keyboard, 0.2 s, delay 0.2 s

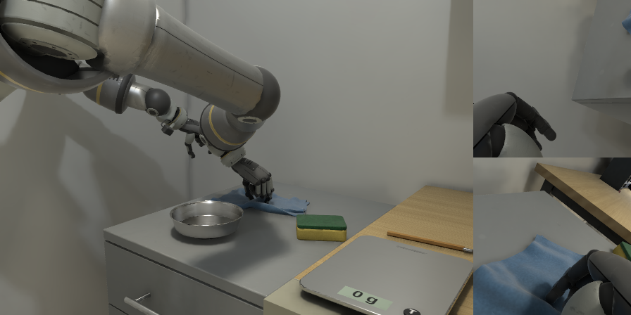R 57 314 997, 9 98 19, 91 -1 -42, 16, tips 13 18 104, 13 57 105, 6 37 62, -8 34 56, -18 33 50. L -101 234 1190, 7 93 37, -95 18 -26, 24, tips 13 -14 105, 12 -65 105, 5 -37 63, -8 -34 56, -18 -32 50. Camera 1046, 0 20 98, 100 0 0

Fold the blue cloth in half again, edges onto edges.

R> x8 thumb -1 1 0 index 0 -2 0 L> x1
